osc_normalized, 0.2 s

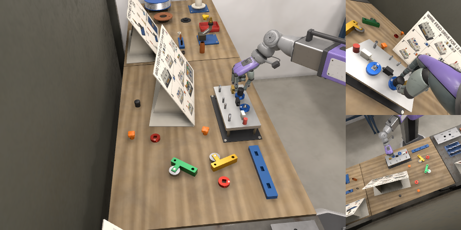R 403 -513 117, 0 0 -100, 99 -14 0, 6, tips 12 28 123, 17 64 123, 6 35 80, -9 31 74, -18 32 64. Base. Camera 843 373 834, -12 -74 -67, -98 21 -5

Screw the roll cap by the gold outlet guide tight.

[0.000, 0.000, 0.000, 0.000, 0.000, 0.000, 0.81, -0.017, -0.087, 0.015, -0.006, 0.087, 0.013, 0.000, 0.000, 0.000, 0.000, 0.000, 0.000, 0.000, 0.000, 0.000, 0.000, 0.000, 0.000]
